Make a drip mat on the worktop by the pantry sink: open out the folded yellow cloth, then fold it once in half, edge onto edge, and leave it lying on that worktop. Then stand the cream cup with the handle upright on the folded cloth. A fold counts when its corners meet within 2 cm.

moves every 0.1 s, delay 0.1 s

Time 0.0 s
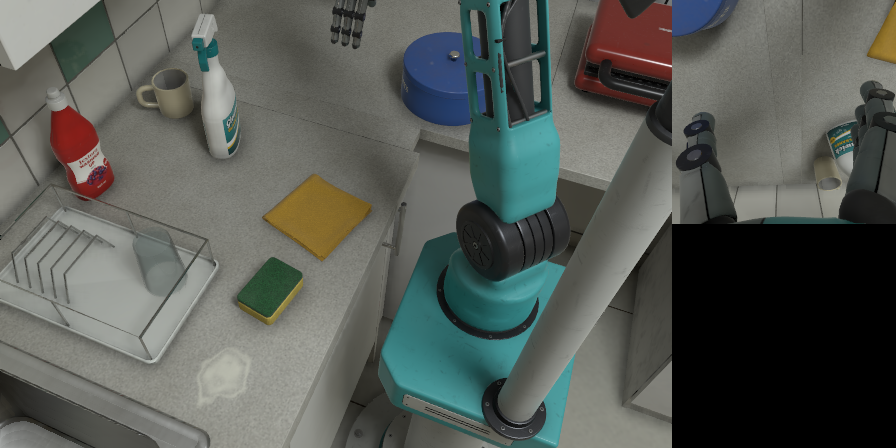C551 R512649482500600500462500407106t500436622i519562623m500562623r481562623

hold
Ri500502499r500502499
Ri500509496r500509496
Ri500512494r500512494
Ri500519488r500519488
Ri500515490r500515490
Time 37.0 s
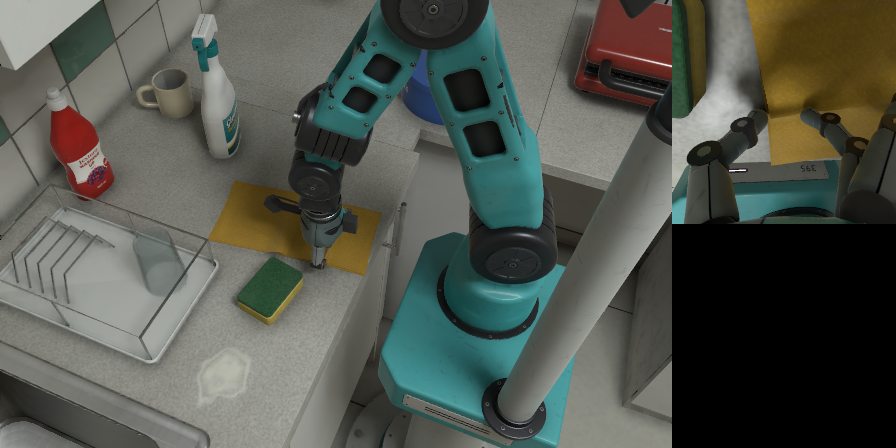C551 R498702397502600508525491596024t500480622i519582612m500519623r481582612

Rt500505500m500496500
Rt500505500m500496500
Rt500505500m500496500
Rt500505500m500496500
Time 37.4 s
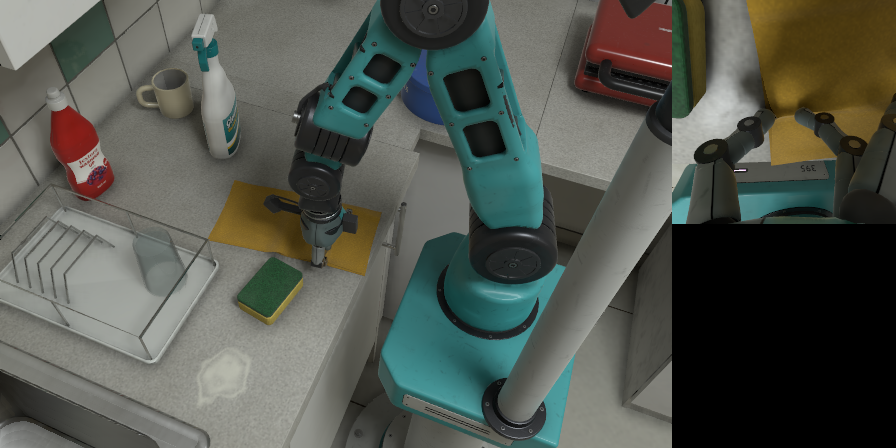C551 R498702397502600508525491596014t500486622i519583612m500514623r481583612

Rt500505500m500496500
Rt500505500m500496500
Rt500505500m500496500
Rt500505500m500495500
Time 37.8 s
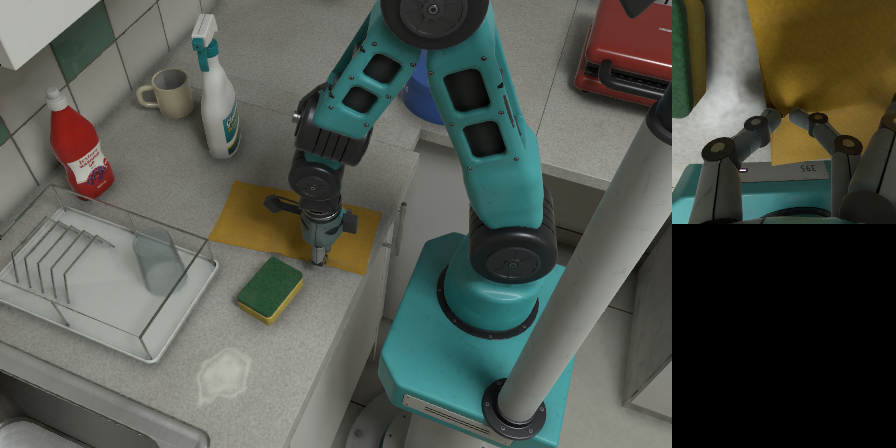C551 R498702397502600508525491596004t500491622i519583612m500510623r481583612

Rt500505500m500495500
Rt500505500m500495500
Rt500505500m500494500
Rt500506499m500493499
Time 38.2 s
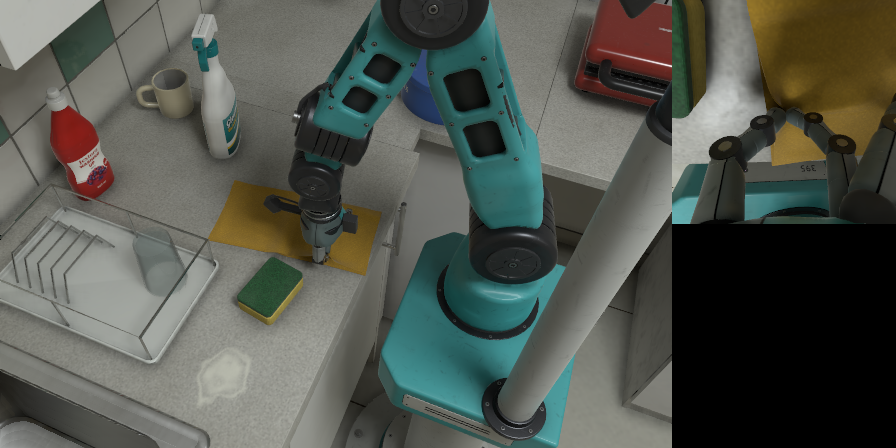C551 R498702397502600508525491596000t500494622i519583612m500507624r481583612

Rt500505499m500492498
Rt500508496m500487494
Rt500517490i500501499m500474484r500501499
Rt500525483i500498501m500463471r500498501
Rt500525482i500496503m500461468r500496503
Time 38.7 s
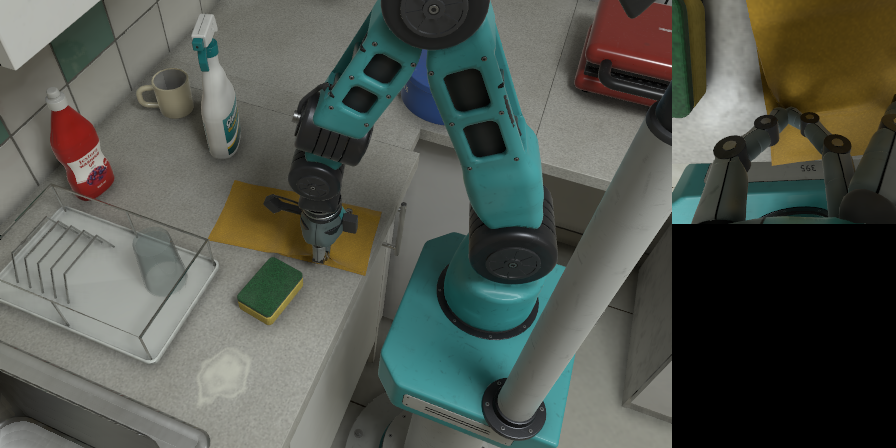C551 R498702397502600508525491596000t500497622i519583612m500505625r481583612

Ri500496503r500496503
Ri500497502r500497502
Rt500523484
hold
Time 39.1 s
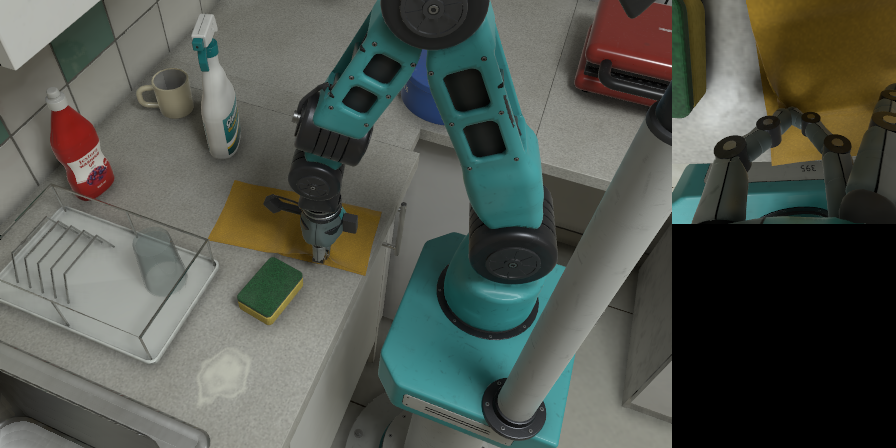C551 R497702397502600508525491596000t500500620i519575617m500506625r481575617

Ri500501499r500501499
hold
hold
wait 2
R500495501
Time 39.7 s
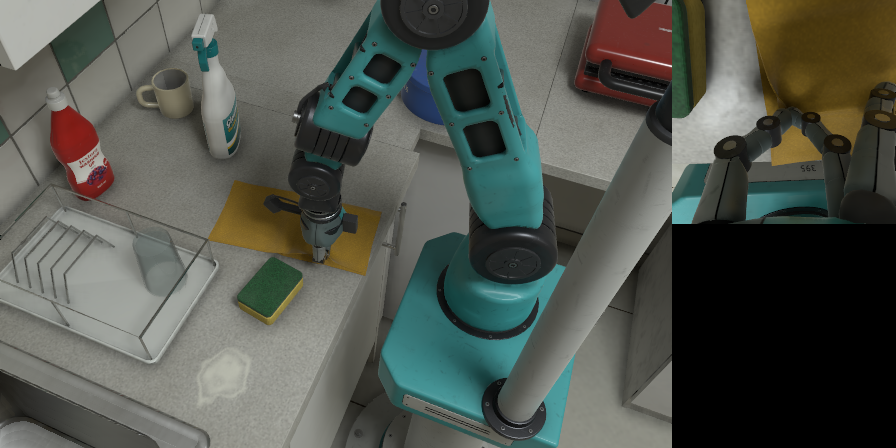C551 R498702397502600508525491596000t500500620i519571620m500506625r481571620

R501491503
R501489504
R501489503
R501493502
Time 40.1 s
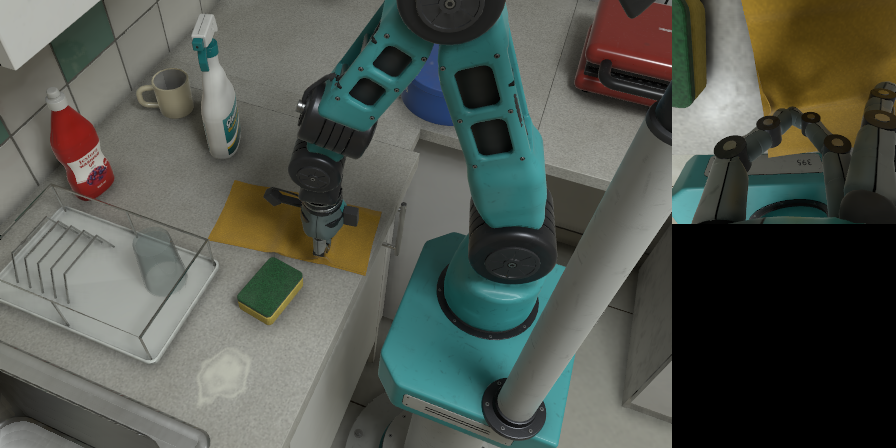C551 R498699398502600508525491596000t500500620i519570620m500506625r481570620

hold
Rt500498501i500507495m500494497r500507495
Ri500511493r500511493
Rt500499500i500512491m500493497r500512491
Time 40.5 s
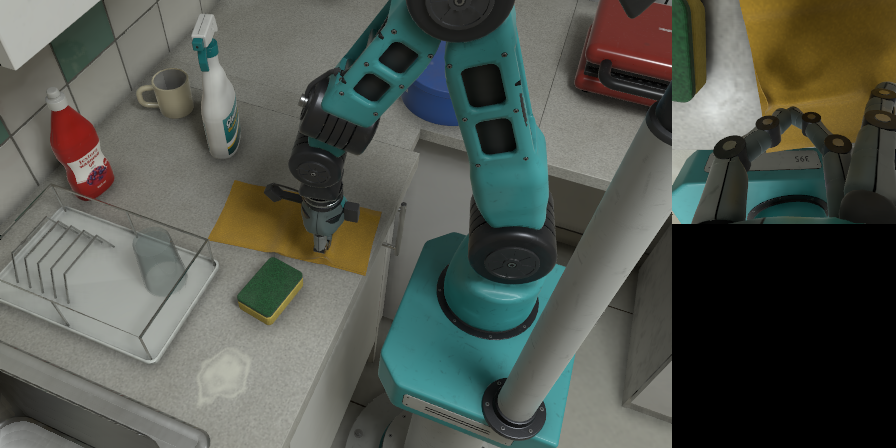C551 R498698398502600508525491596000t500498621i519572619m500507625r481572619

Rt500504497i500507495m500487493r500507495
Ri500499500m500487494r500499500
Rt500504497i500497502m500489494r500497502
Rt500501499i500499501m500493497r500499501
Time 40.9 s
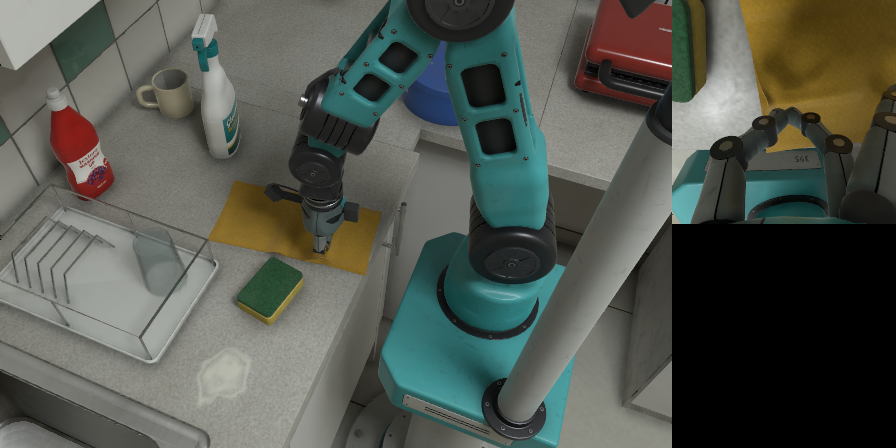C551 R498698398502600508525491596000t500496621i519575617m500506624r481575617

Ri500504497r500504497
Ri500504497r500504497
Rt500497500i500504497m500499498r500504497
Rt500485501i500509493m500512500r500509493
Rt500476501i500508494m500523500r500508494
Rt500476500m500523500
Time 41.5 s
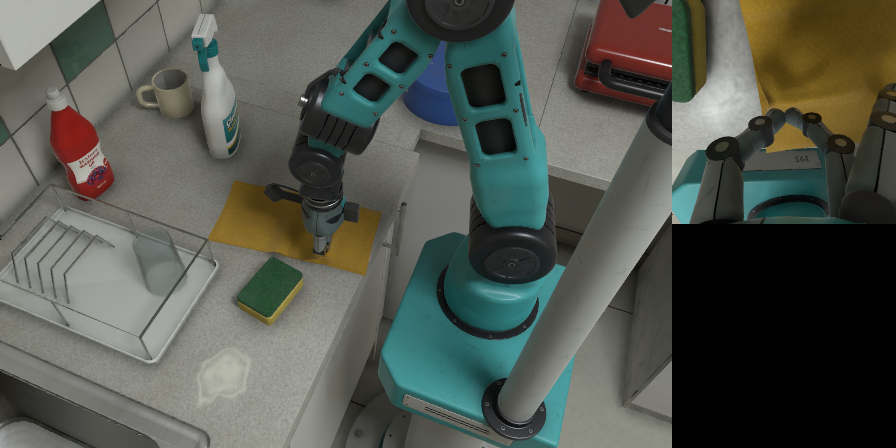C551 R498698398502600508525491596001t500492621i519576617m500508623r481576617

Rt500484499
Ri500503497m500507499r500503497
Ri500503497r500503497
Rt500499500i500504497r500504497
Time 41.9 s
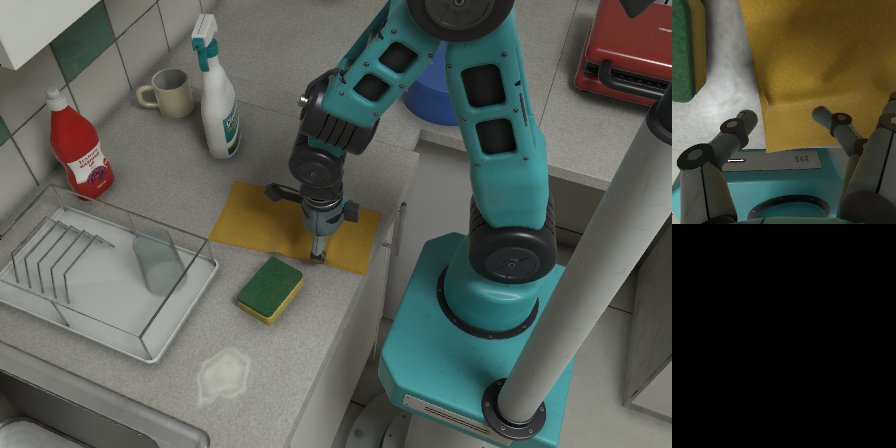C551 R498698398502600508525491596044t500470622i519581613m500529624r481581613

R500500501i500504497m500499500r500504497
R500501501i500503497r500503497
R500502501i500503497r500503497
R500503501i500504497r500504497
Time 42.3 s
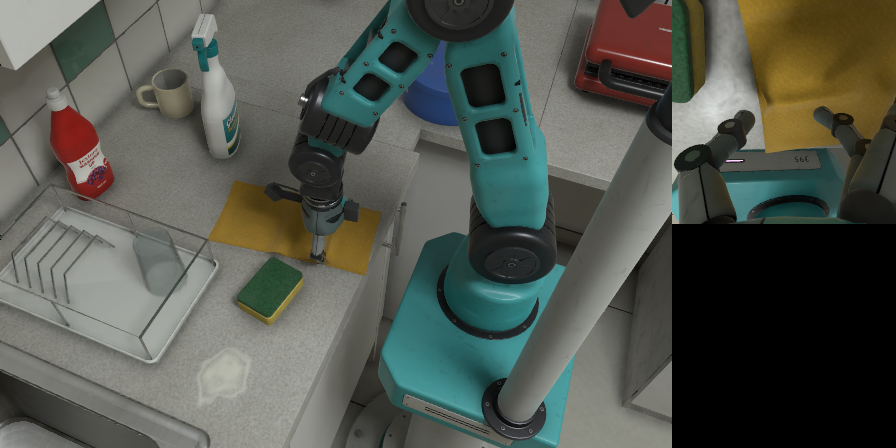C551 R498698398502600508525491596045t500469621i519583612m500529623r481583612

R500503501
R500503501
R500503500
R500502500
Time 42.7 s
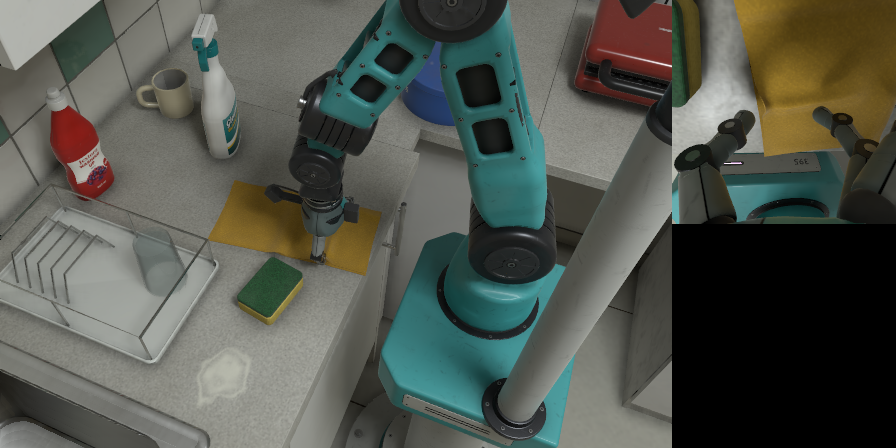C551 R498699399502600508525491596045t500469621i519586609m500529623r481586609

hold
hold
R501504500502500500500
R502507500503500499500
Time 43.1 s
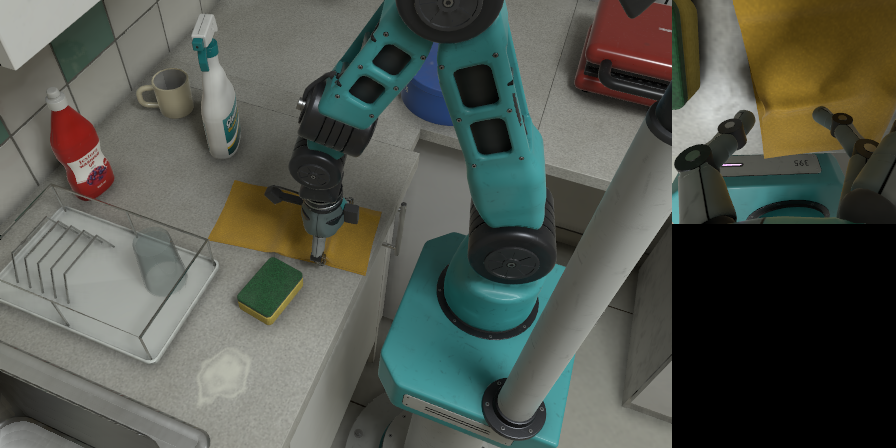C551 R498700399502600509525491596045t500469621i519586608m500529623r481586608

R502507499503500498500
R501505500503500498500
R500503500
hold
